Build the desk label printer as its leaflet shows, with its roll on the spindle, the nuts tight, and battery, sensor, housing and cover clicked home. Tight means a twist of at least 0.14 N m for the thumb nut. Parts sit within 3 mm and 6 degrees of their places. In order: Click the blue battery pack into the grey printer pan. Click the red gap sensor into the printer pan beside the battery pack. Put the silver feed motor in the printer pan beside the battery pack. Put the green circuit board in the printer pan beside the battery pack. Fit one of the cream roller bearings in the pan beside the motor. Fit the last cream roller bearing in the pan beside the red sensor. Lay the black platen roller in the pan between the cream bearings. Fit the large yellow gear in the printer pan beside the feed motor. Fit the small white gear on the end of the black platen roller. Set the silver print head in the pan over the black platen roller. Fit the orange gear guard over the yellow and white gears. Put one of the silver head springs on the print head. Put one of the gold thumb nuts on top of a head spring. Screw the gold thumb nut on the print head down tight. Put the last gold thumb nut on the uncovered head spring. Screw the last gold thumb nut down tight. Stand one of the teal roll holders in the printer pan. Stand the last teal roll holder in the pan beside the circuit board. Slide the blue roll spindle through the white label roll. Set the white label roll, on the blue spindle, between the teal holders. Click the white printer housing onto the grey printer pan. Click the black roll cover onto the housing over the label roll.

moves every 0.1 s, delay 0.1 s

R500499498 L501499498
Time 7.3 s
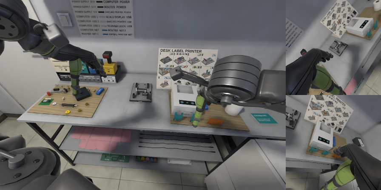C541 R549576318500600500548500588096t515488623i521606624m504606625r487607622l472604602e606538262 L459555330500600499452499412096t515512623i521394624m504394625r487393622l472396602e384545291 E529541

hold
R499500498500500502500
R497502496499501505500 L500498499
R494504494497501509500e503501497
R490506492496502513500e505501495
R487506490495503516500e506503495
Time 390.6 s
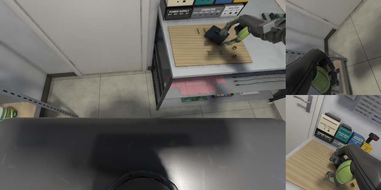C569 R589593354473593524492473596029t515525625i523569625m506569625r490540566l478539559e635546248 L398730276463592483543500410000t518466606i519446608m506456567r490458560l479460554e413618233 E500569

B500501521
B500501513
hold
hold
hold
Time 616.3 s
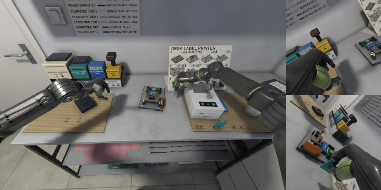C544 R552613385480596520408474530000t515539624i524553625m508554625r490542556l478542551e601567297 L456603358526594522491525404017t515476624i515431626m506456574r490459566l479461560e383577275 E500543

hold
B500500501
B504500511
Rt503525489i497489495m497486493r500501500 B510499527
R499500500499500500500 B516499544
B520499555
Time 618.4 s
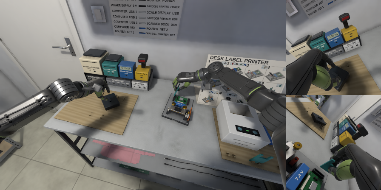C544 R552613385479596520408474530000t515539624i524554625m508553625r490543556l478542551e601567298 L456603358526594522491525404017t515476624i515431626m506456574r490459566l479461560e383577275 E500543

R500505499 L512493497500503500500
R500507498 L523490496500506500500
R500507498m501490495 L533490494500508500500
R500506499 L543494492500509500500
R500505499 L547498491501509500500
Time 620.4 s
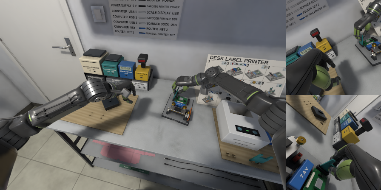C544 R552620385484596522409477535000t516539624i524554625m507553625r490543556l478542551e602569297 L489603353531594515468525409017t515476624i515431626m506456574r490459566l479461560e399583290 E500543

R496498501496501492500
R495498501496501492500
R495499500496501493500
R496498499497501496500t501525489
R498499499497500499500
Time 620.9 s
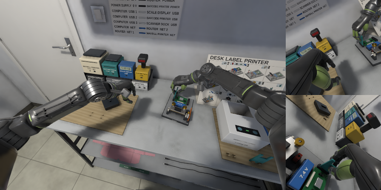C544 R552620385496599515408490538000t516539624i524554625m507553625r490543556l478542551e598565300 L489603353531594515468525409017t515476624i515431626m506456574r490459566l479461560e399583290 E500543

R501500501495500502500
R501501502493500504500
R500503501495500503500
R499504500
R500504499
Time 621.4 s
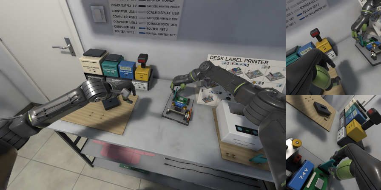C544 R551621386493600506408491539000t515539624i524554625m507553625r490543556l478542551e592566303 L489603353531594515468525409017t515476624i515431626m506456574r490459566l479461560e399583290 E500543

R500504499
R500504499
R500504499
hold
hold
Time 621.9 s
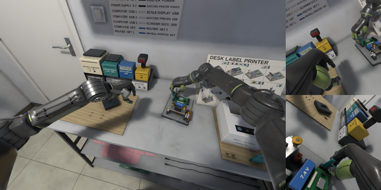C544 R551624386493600506408491538000t515539624i524554625m507553625r490543556l478542551e590568304 L489603353531594515468525409017t515476624i515431626m506456574r490459566l479461560e399583290 E500543

R500501499
hold
R500499499 L500499499
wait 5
Rt500524489
hold
hold
Rt500514495i499494498m499493497
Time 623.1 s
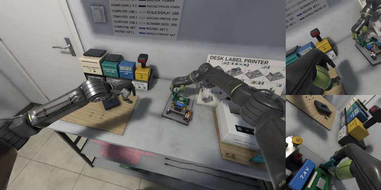C544 R551624386493600506408491539000t515539624i524554625m507553625r490543556l478542551e590567304 L489603353531594515468525409017t515476624i515431626m506456574r490459566l479461560e399583291 E500543

Rt500501500i500499500m500499500
Rt500498500i500502500m500502500
R500499499t500496500i500504500m500504500
Rm500504499
Ri500503500
R499498498m500503500r500498503l500499501
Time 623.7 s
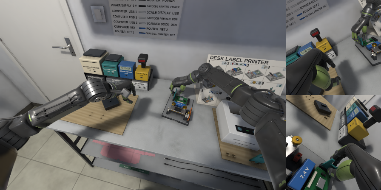C544 R551624386493600506408491539007t515535624i524558625m506557625r490543556l478542551e590567304 L489603353531594515468525409017t515476624i515431626m506456574r490459566l479461560e399583290 E500543

Rt500499500r500498506l501498505
R500497498r500499504l500498504
R500495499r500500503l501498504
R500490499r500500502l500499504
R500483499l501500504
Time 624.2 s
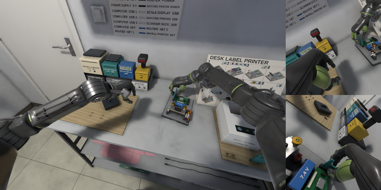C544 R551623386493600506408491539010t515534624i524559625m507560625r490541561l478540555e591567304 L489603352531594515468525409017t515476624i515431626m506456574r490459566l479461560e399583290 E500543

R500476498i500501500r500500502
R500471498r500500502
R501470497500501500500r500500502l500500501
R503474493500504500500r500500502
R508480488500508500500t500497500i500503500m500503500
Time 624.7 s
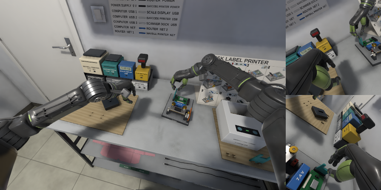C544 R552611386493600506408491539011t515534624i524560625m507560625r490541564l479539559e594561303 L489603352531594515468525409017t515476624i515431626m506456574r490459566l479461560e399583290 E500543

R514487480500511500500r500499501e533488479
R519494473500515500500
R524497466500517501500
R527499462500518501500
R528500459499518500500
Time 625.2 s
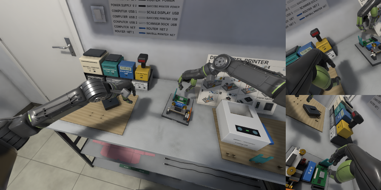C544 R560605374495600508420491559016t515531624i524563625m507563625r490540566l478539560e613555289 L489603352531594515468525409017t515476624i515431626m506456574r490459566l479461560e399583290 E500543

R528500456499517501500
R529499455499517501500
R531499455499517500500
R531498456500516500500
R530498456500516501500
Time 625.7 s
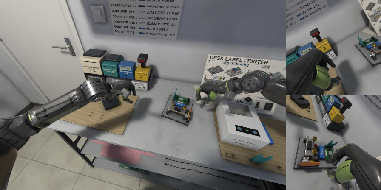C544 R577606351496600508444491583017t515531624i524563625m507563625r490540566l478539560e630553261 L489603353531594515468525409017t515476624i515431626m506456574r490459566l479461560e398583291 E500543

R530499456499516501500
R531499456499515500500
R531499456499515500500
R531500455499516500500e497505443 Le500500500
R531501455499517500500e493507442
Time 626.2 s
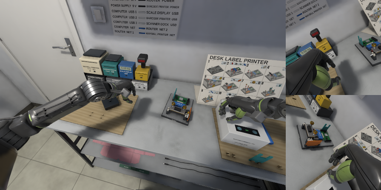C544 R595606327498600509472490595017t515531624i524563625m507563625r490540566l478539560e635554230 L489603353531594515468525409017t515476624i515431626m506456574r490459566l479461560e398583291 E500543

R530501457500517500500e488506445
R530503459500518500500e485503448
R529503462500518500500e482504455
R526506465499517500500
R520507471500516500500
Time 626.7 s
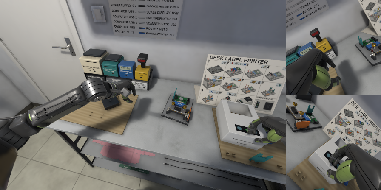C543 R611607307500599510502490599017t515531624i524563625m507563625r490540566l478539560e628557201 L489602353531594515468525409017t515476624i515431626m506456574r490459566l479461560e398583291 E500543

R514509476500514500500
R508508483500510500500
R504507490499505500500
R501504496499502500500
hold
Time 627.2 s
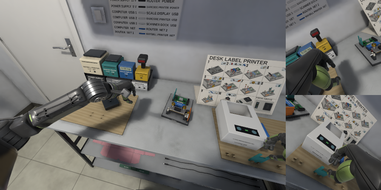C543 R620613293501600510527490596017t515531624i524563625m507563625r490540566l478539560e621559189 L489603353531594515468525409017t515476624i515431626m506456574r490459566l479461560e399583291 E500543

hold
hold
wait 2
R498499500
hold
hold
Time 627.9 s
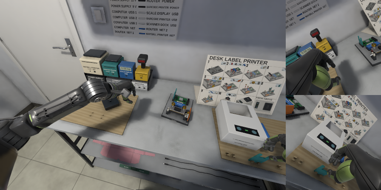C543 R620613293501600509528491596017t515531624i524563625m507563625r490540566l478539560e621559189 L489603353531594515468525409017t515476624i515431626m506456574r490459566l479461560e399583291 E500543

hold
R499503500
R498509500
R498515500500501499500
R499520500e501509501
R499521499
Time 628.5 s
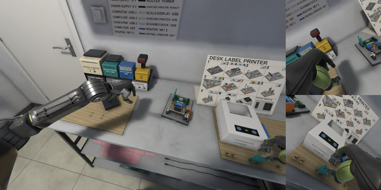C543 R620618293502600509528491596017t515531624i524563625m507563625r490540566l478539560e622559190 L489603353531594515468525409017t515476624i515431626m506456574r490459566l479461560e399583291 E500543

R499519499
R499513499
R499507499
R499502500501500500500
hold
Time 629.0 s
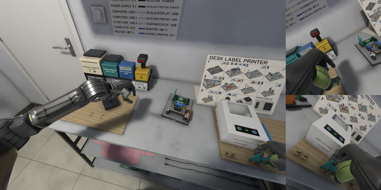C543 R620626293502600509528491595017t515531624i524563625m507563625r490540566l478539560e622562191 L489603353531594515468525409017t515476624i515431626m506456574r490459566l479461560e399583291 E500543

hold
Rt500505500i500495500m500495500
hold
Ri500495500m500495500
Rt500504500i500495500m500495500
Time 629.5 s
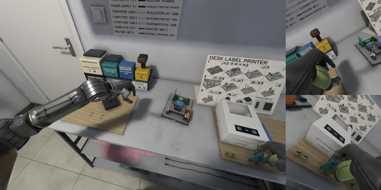C543 R620627293502599510528490595008t515535624i524559625m507558625r490540566l478539560e622563191 L489603353531594515468525409017t515476624i515431626m506456574r490459566l479461560e399583291 E500543

Rt500504500i500495500m500495500
Rt500504500i500495500m500495500
Rt500501500m500499500
Rt501511496i498495498m499495497r500501499l500500499
Rt502521491i497491496m499491495r500500497l501500497
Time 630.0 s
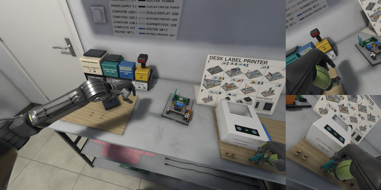C543 R620627294502599510528490595002t515537625i525554626m507554626r490540566l478539560e622563191 L489603353531594515468525409017t515476624i515431626m506456574r490459566l479461560e399583291 E500543

Rt503528487i497488494m499487493
Rm499488493r500500497
Ri497486494m498487493r500500497l501500498
R499495500i496487495l501500498
R499490501500499500500r500500497l500500498
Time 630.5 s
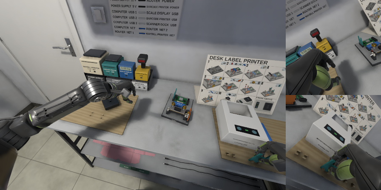C543 R620627293502599510528490595000t515539624i525553625m506554625r490540561l479539556e622563191 L489603353531594515468525409017t515476624i515431626m506456574r490459566l479461560e399583291 E500543

R499483504500497500500i496487494l500500498
R497475508500494499500t504526488r500501497l500500498e504491505
R493468514501491499500e506491508
R489465519501488499500r500501498l500501498e508493513
R485466524501485498500e512493520
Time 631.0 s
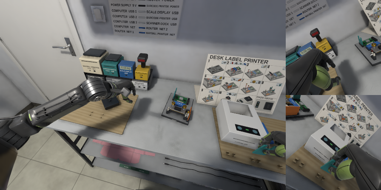C543 R618614298502599511518489598000t515539624i524553625m505554625r490541558l479539553e623558193 L489602353531594515468525409017t515476624i515431626m506456574r490459566l479461560e399583292 E500543

R482469528502483498500e514493526
R478475530502483499500r499501499l500501499e514498530
R477476534503483499500e514499536
R477482537502482499500e514498543
R476487539502482499500r500502499l500501499
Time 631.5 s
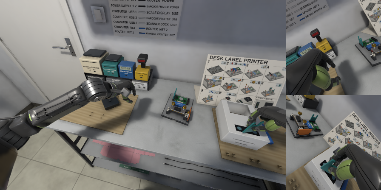C543 R607599315501599515485485598000t515539624i524553625m505554625r490542556l478541551e631556208 L489602353531594515468525409017t515476624i515431626m506456574r490459566l479461560e399583291 E500543

R475491540503483499500
R474493541503483499500
R474496541503482500500
R475500541503482500500
R475504540503483500500
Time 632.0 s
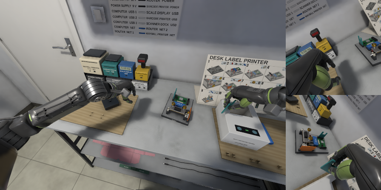C544 R594596338496598519453482586000t515539624i524553625m505554625r490543556l478542550e635554235 L489603353531594515468525409017t515476624i515431626m506456574r490459566l479461560e399583291 E500543

R475505540503483500500
R477508539503482500500
R478511537503482500500e486503546
R479515534504483500500e483506543
R480517532504483501500e480511542
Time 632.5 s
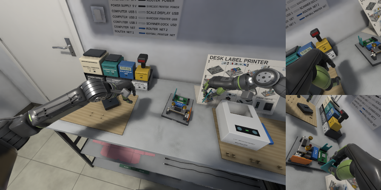C544 R581601360489597521427478565000t515539624i524553625m505554625r490543556l478542550e630554262 L489603353531594515468525409017t515476624i515431626m506456574r490459566l479461560e399583291 E500543

R482522528503483501500
R485524524503484500500
R488524519502486500500i496486494m500486493
R491521513502490501500
R495515507502494500500
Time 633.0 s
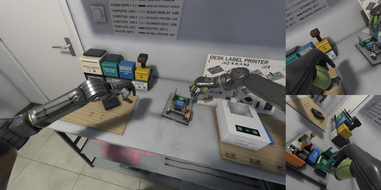C544 R572614374482596521412475540000t514539624i524553625m502553625r490543556l478542550e618563282 L489602353531594515468525409017t515476624i515431626m506456574r490459566l479461560e399583290 E500543

R498509502501497500500t503526488i496485493m504487492
R498503500
R499500499
hold
hold
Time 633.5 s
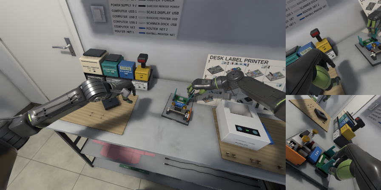C544 R572618376480596521411474537000t515539624i523554625m501552624r490543556l478542550e614566286 L489602353531594515468525409017t515476624i515431626m506456574r490459566l479461560e399583291 E500543

hold
hold
Rt502527488
R500498498
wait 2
Rt501527488i497484493m503487492
R499499499500499499500
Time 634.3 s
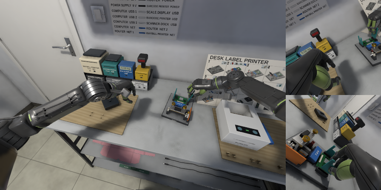C544 R572618375480596521411474537000t514539624i523554625m501552624r490543556l478542550e614566286 L489602353531594515468525409017t515476624i515431626m506456574r490459566l479461560e399583291 E500543

R499500499500497498500m502488494
R499502498499496498500i497486493m497493497
R499503498499497499500
R499502498
R500501498500500499500i500488495m499489494
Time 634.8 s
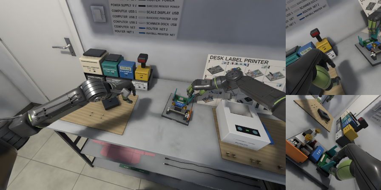C544 R572619375482596519409476533000t513538624i521552625m507553625r490543556l478542550e613567287 L489602353531594515468525409017t515476624i515431626m506456574r490459566l479461560e399583291 E500543

R500499498499500497500t504527488m499487493
R499498500498501494500
R496499501496501492500i498486494
R494498501496501492500
R495499500497500493500
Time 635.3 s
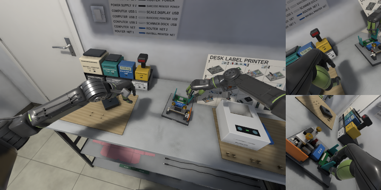C544 R572619375489598516407484534000t513539624i524552625m504554625r490543556l478542550e612565289 L489602353531594515468525409017t515476624i515431626m506456574r490459566l479461560e399583291 E500543

R497499499496500496500
R498500499495500500500
R500501501495500502500t505527487i494487493
R501503502494500503500
R500504501495500502500
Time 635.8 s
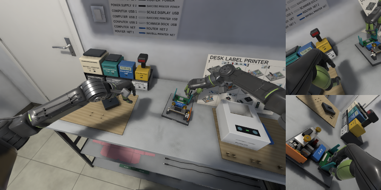C544 R571619376494599508407491535000t512539624i524551625m504554625r490543556l478542550e608563293 L489602353531594515468525409017t515476624i515431626m506456574r490459566l479461560e399583291 E500543

R501506500t507527488i499488495m501487493
R501499499501500500500
hold
R499499499500500500500i497487494m498489495
hold
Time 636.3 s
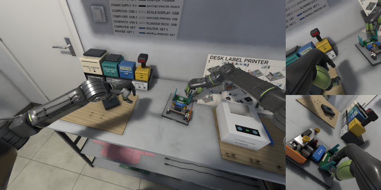C544 R571620376492600505407491536000t513539624i524552625m508553625r490543556l478542550e606564294 L489603353531594515468525409017t515476624i515431626m506456574r490459566l479461560e399583291 E500543

hold
Rm499487493
R501500499
hold
hold
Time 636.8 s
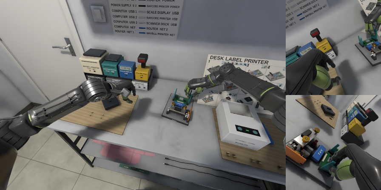C544 R571619376492600504407491536000t513539624i525552625m506554625r490543556l478542550e606564294 L489602353531594515468525409017t515476624i515431626m506456574r490459566l479461560e399583291 E500543

Rt506528487i495486493
hold
R500498499500501500500
R500496498501502501500t508528487i500488494
R500495498503503502500
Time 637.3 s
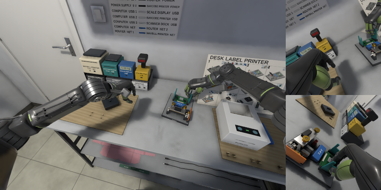C544 R571620376492600504407491536000t512539624i520552625m506554625r490543556l478542550e606564294 L489602353531594515468525409017t515476624i515431626m506456574r490459566l479461560e399583291 E500543

R501496496507507504500
R502497495509509505500
R502497495508508505500i497486494
R501498497506506504500
R500499498
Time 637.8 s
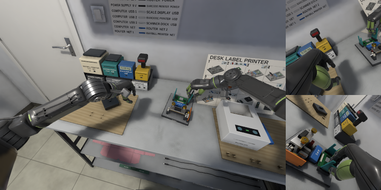C544 R571618375487598515412481544000t514539624i523553625m506554625r490543556l478542550e615565286 L489602353531594515468525409017t515476624i515431626m506456574r490459566l479461560e399583291 E500543

hold
hold
hold
R498499499499500496500
R496500500498500491500
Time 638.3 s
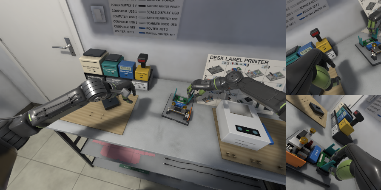C544 R572618375485597519415477547000t514539624i524552625m506554625r490543556l478542550e616566284 L489602353531594515468525409017t515476624i515431626m506456574r490459566l479461560e399583291 E500543

R495499501497500490500
R496499501497500490500
R498499500
R498498499500500498500
hold
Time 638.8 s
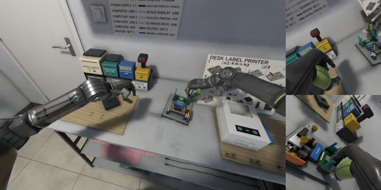C544 R571619375500599515413492548000t514539624i524552625m506554625r490543556l478542550e614562287 L489602353531594515468525409017t515476624i515431626m506456574r490459566l479461560e399583290 E500543

R500498499
hold
R499499498501499501500
R498499498501498502500
R499500498
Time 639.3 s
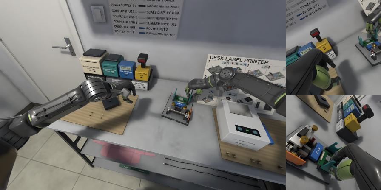C544 R571619375499599516412492547000t514539624i524552625m506554625r490543556l478542550e614562287 L489602353531594515468525409017t515476624i515431626m506456574r490459566l479461560e399583291 E500543

R499502498
R500502500498500501500
R500501501495500502500
R500500502494500503500
R501501502494500503500
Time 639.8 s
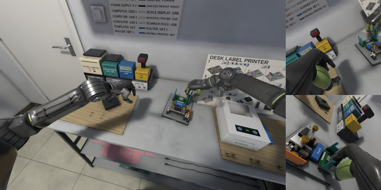C544 R571620375497599514412491546000t514539624i524552625m506554625r490543556l478542550e613563288 L489602353531594515468525409017t515476624i515431626m506456574r490459566l479461560e399583291 E500543

R500503500
R500504499
R500504499
R499504499e497499504
R499503499
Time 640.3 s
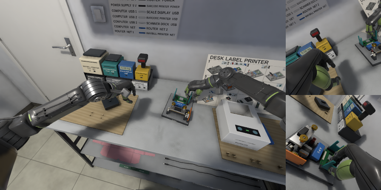C544 R571622376494600507412491547000t514539624i524552625m506554625r490543556l478542550e610565291 L489602353531594515468525409017t515476624i515431626m506456574r490459566l479461560e399583291 E500543

R499502499
hold
R500501499
hold
hold
R499499499
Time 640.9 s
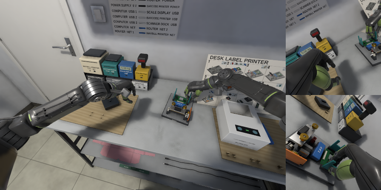C544 R571623376494600507412491547000t514539624i524552625m506554625r490543556l478542550e610564291 L489602353531594515468525409017t515476624i515431626m506456574r490459566l479461560e399583291 E500543

hold
R500499499
hold
R499499499
hold
hold
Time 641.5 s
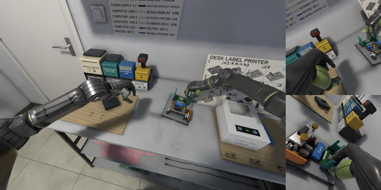C544 R571623376494600507412491547000t514539624i524552625m506554625r490543556l478542550e609564291 L489602353531594515468525409017t515476624i515431626m506456574r490459566l479461560e399583291 E500543

hold
Rt505520492i497490496m499490495
Rt501506498i499497499m500497499
Rt500499500i500501500m500501500
Rt500497500i501503500m500503500
Rt500496500i500505500m500505500
hold
Rt500499500i500503500m500503500r500499501l500499501
Rt501500500i500502500r500499502l501497503
